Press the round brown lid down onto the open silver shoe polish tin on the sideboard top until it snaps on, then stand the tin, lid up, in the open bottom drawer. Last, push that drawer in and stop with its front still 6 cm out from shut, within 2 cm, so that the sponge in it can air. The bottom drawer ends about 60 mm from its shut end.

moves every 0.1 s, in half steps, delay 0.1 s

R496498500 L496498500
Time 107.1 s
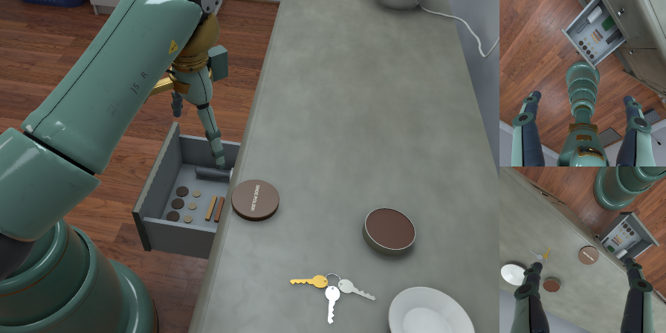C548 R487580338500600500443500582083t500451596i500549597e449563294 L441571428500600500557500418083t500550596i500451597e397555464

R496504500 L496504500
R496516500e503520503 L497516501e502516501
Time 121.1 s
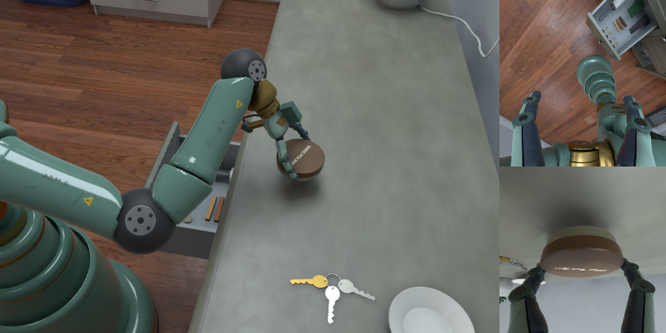C548 R519621373555581481534500594074t500457597i500542597e467612331 L403579447500600500557500418083t500550596i500451597e353562476

R420492567502512501500e523440524
R421496566502514501500e525418529
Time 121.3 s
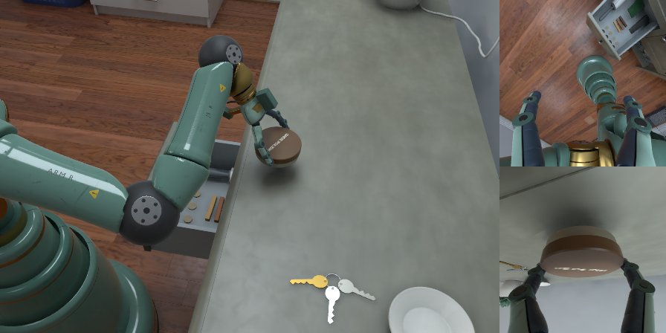C548 R510620380554581478538500593074t500457597i500542597e470606334 L403579447500600500557500418083t500550596i500451597e353562476

R421500566499514502500e520422549
R420500567499514502500e513430561
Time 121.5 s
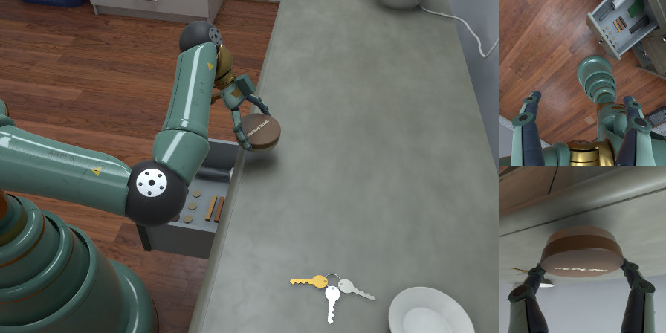C548 R502620387553581475543500590074t500457597i500542597e472597339 L403579447500600500557500418083t500550596i500451597e353562476

R417498569502514501500e506434573
R415496568502514501500e498444583
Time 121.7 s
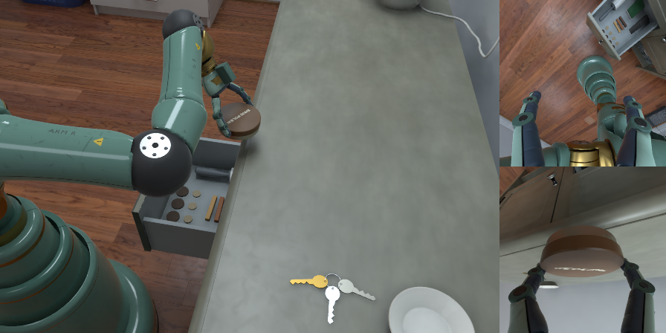C548 R493621395551581473547500588074t500457597i500542597e473590346 L403579447500600500557500418083t500550596i500451597e353562476

R417496569500514500500e489454588
R419500569500514500500e481466593
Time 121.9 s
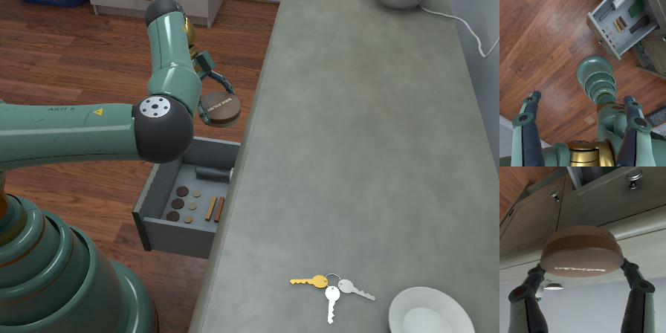C548 R484620403550582470552500586074t500457597i500542597e472585356 L403579447500600500557500418083t500550596i500451597e353561476

R427516560502518501500e476480587
R441534546502520501500e475492574
